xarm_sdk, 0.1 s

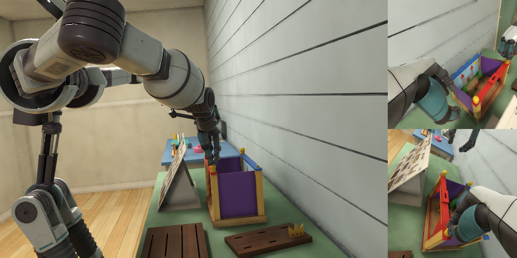R 567 -127 1013, 1 0 -100, 42 91 1, 0, tips 20 52 152, 27 63 154, 6 60 152. L 582 215 1103, -13 -26 -96, -89 45 0, 38, tips 21 -29 153, 30 -87 154, 6 -87 155. Base. Camera 474 -1225 1252, 4 99 -11, 100 -5 -9
right.set_servo_cartesian([567.3, -127.0, 1013.3, 179.6, 0.3, 155.1])
right.set_gripper_position(0)
right.move_thumb(19.5, 51.9, 152.3)
right.move_index(27.2, 63.5, 154.3)
right.move_middle(6.2, 59.9, 152.3)
left.set_servo_cartesian([582.4, 214.6, 1102.7, -179.9, -17.1, -116.9])
left.set_gripper_position(270)
left.move_thumb(21.3, -28.7, 153.1)
left.move_index(30.2, -87.0, 154.2)
left.move_middle(5.6, -86.9, 154.5)
base.move(0.0, 0.0, 0.0)

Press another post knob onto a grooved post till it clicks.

right.set_servo_cartesian([567.4, -128.0, 1008.3, 179.8, -0.2, 155.1])
right.move_thumb(24.6, 77.3, 141.2)
right.move_index(28.6, 45.6, 145.6)
right.move_middle(6.6, 54.8, 149.7)
left.set_servo_cartesian([583.9, 214.5, 1103.0, -179.9, -17.1, -116.9])
left.move_thumb(21.4, -28.8, 153.1)
left.move_index(30.1, -87.2, 154.1)
left.move_middle(5.6, -86.6, 154.5)
base.move(0.1, 0.0, 0.0)
